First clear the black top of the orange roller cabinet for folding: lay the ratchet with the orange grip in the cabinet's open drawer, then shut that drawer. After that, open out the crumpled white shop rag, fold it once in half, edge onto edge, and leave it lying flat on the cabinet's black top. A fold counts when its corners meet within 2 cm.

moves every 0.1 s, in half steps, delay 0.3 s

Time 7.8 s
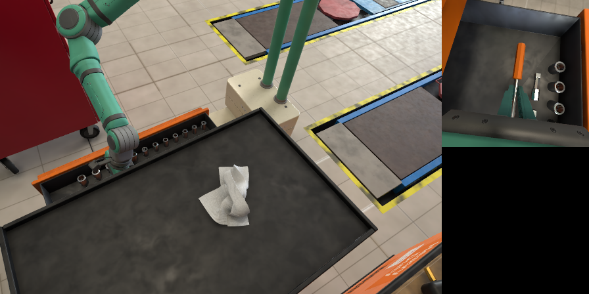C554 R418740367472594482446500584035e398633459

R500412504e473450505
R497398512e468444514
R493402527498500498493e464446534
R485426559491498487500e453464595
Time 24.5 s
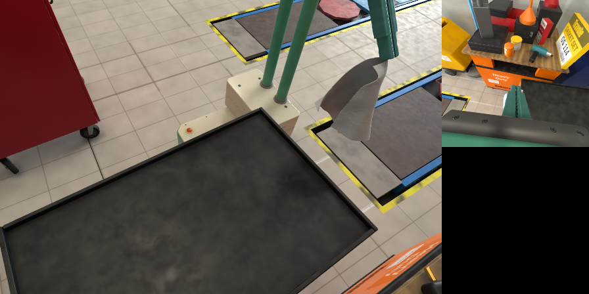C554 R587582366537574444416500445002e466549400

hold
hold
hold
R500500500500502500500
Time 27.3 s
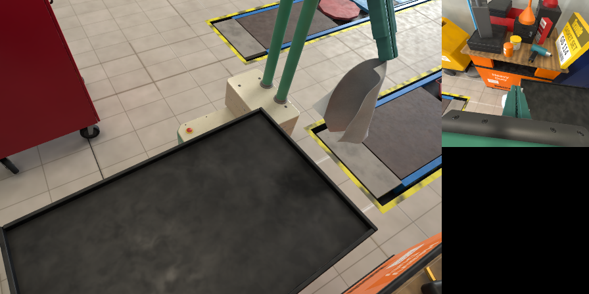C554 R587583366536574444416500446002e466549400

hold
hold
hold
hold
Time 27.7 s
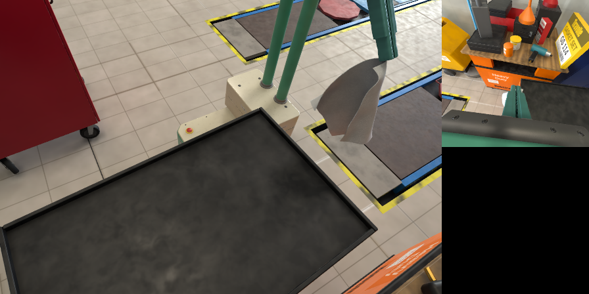C554 R587583366536574444416500446002e466549400

R502500502
R504500502
hold
hold
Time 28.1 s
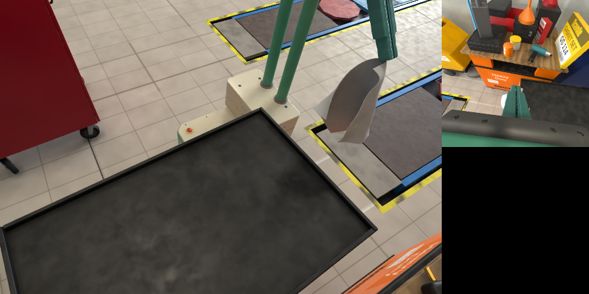C554 R586583366536574444416500446002e466549400

R498498500
hold
hold
hold
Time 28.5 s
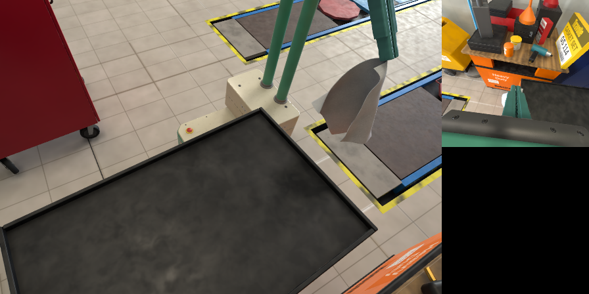C554 R587583366536574444416500446002e466549400

R498500500
hold
R496500498
hold
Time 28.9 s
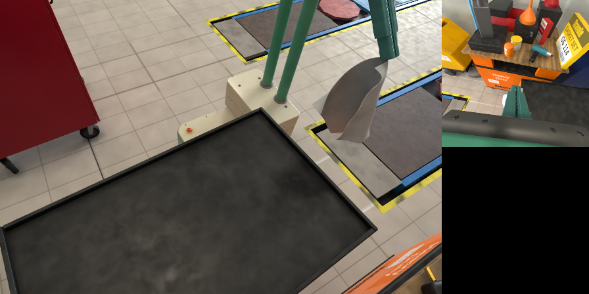C554 R587582366536574444416500446002e467549400

hold
hold
hold
hold
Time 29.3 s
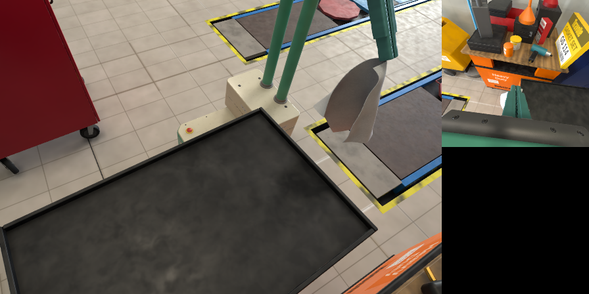C554 R587583366536574444416500446002e466549400

hold
hold
hold
hold
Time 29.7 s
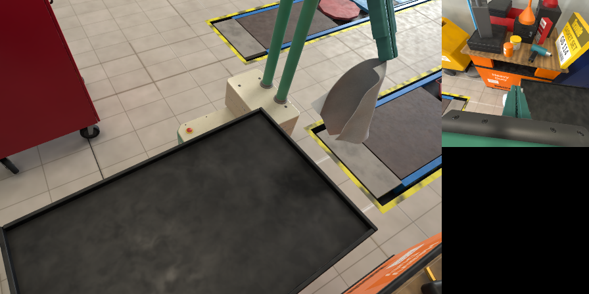C554 R587583366536574444416500446002e466549400

hold
hold
hold
hold
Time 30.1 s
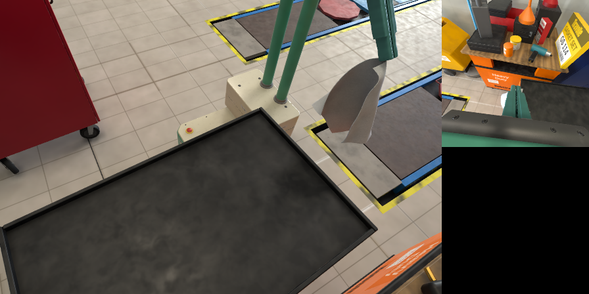C554 R587583366536574444416500446002e466549400

hold
hold
hold
hold
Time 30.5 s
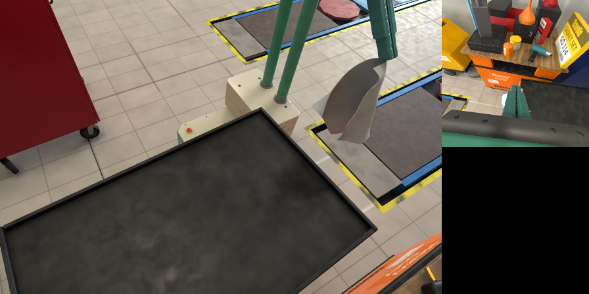C554 R587583366536574444416500446002e466549400

hold
hold
hold
hold
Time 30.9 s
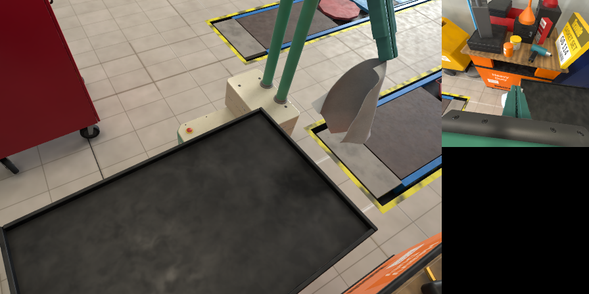C554 R587583366536574444416500446002e466549400

hold
hold
hold
hold
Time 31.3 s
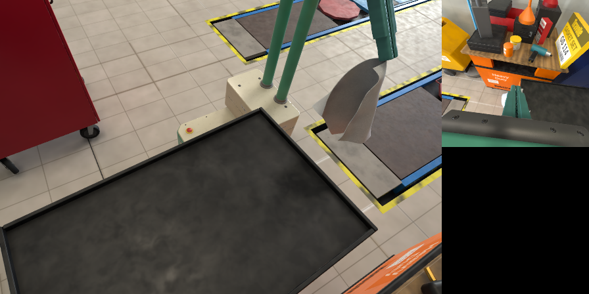C554 R587583366536574444416500446002e466549400

hold
hold
hold
hold
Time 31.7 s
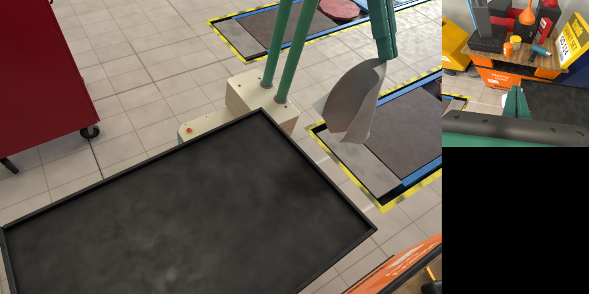C554 R587583366536574444416500446002e466549400

hold
hold
hold
hold
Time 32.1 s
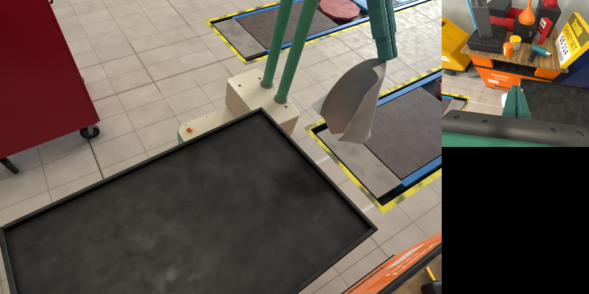C554 R586583366536574444416500446002e466549400

hold
R507500505
R502500502
hold
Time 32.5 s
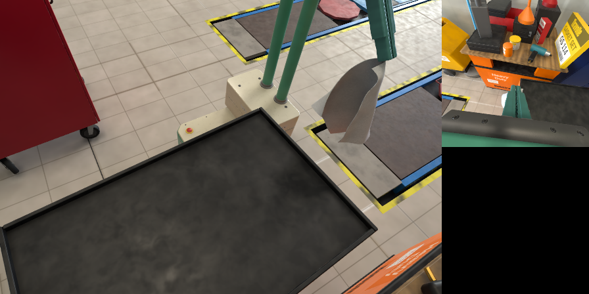C554 R587583366536574444416500446002e466549400

R494498497
hold
hold
R500500500
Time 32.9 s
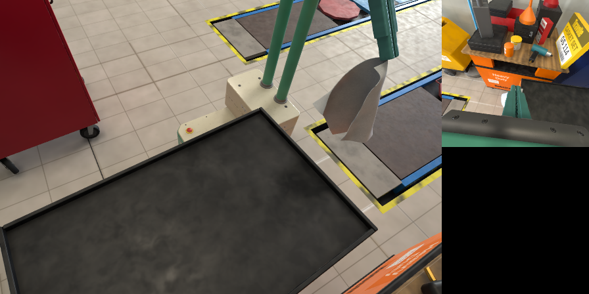C554 R587583366536574444416500446002e467549400

R502500502
hold
hold
hold
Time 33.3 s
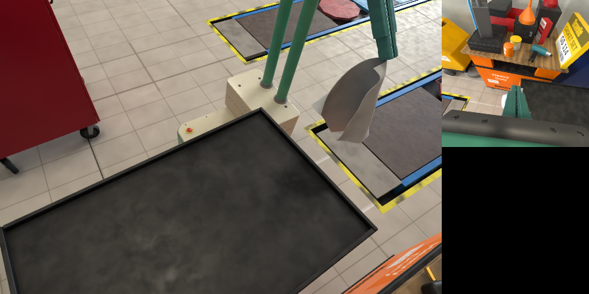C554 R587583366536574444416500446002e466549400

hold
hold
R490500499500502500500
R478500499500506500500
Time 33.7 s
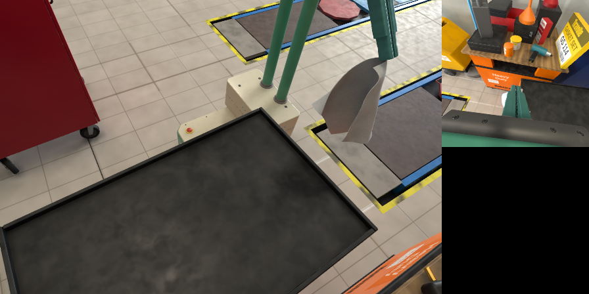C554 R587583366536574444416500446002e466549400

R460498499500514500500
R442498499500520500500e466484514
R416500498500526500500e452488517
R396502498500532500500e451518508
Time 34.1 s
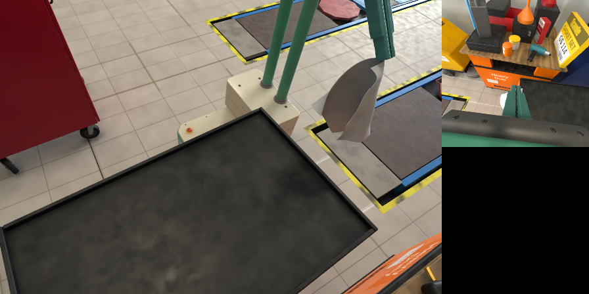C554 R583583366534574443414500449002e464549401

R379500498500538500500e447520510
R369500499502542502500e439498523
R363500502502544502500e434480535
R363502502502544502500e430466546
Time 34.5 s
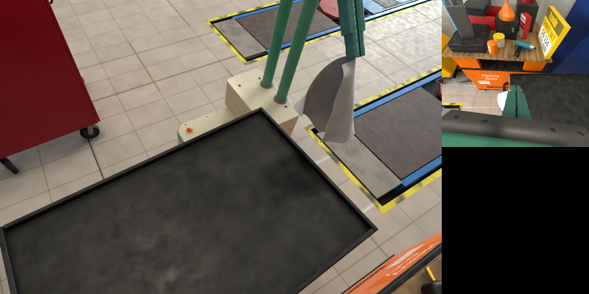C554 R564583366522574436405501468002e452551404

R361500502500546502500e432468548
R361500502500546502500e434480547
R363500502502544500500e436488545
R363500502502544500500e438492547
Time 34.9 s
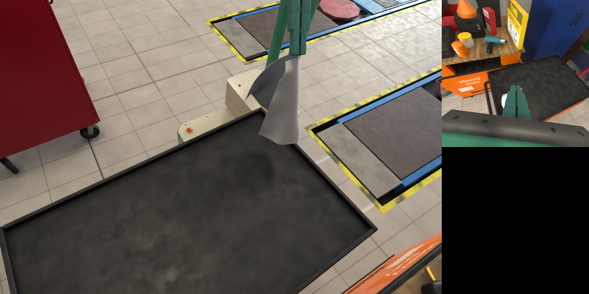C554 R535583366501574433400501499002e437545413

R363500504502544502500e442496548
R365500504500544502500e443488554
R365500504500544500500e444478562
R366500507500544500500e449484560
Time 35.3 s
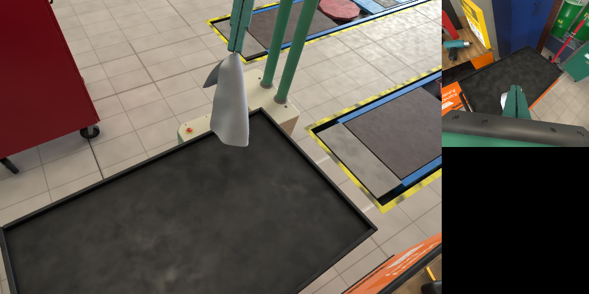C554 R505583366480574436405501532002e422544423

R376500508502540502500e458488553
R391500505502536502500e469466561
R411498506500530502500e478464554
R431500504500522500500e482484536
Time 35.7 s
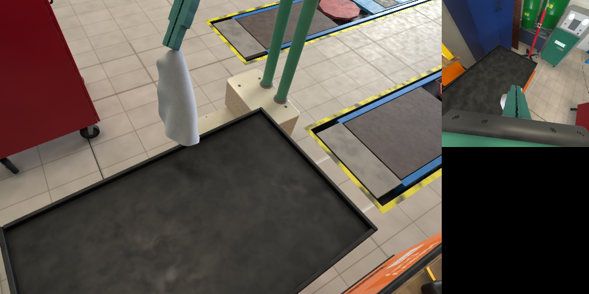C554 R475583367461575446420501560002e411541436

R453500503500516500500
R472498501500510500500
R488500501
R496500500
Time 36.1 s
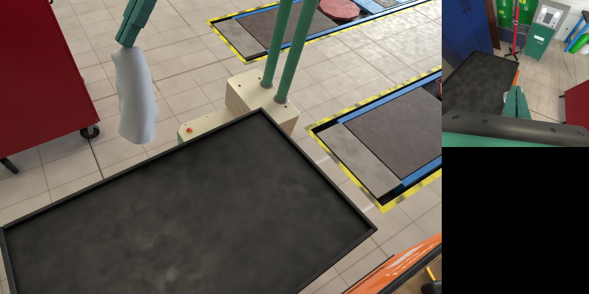C554 R457583368450575456434500575002e407537445

hold
hold
hold
hold
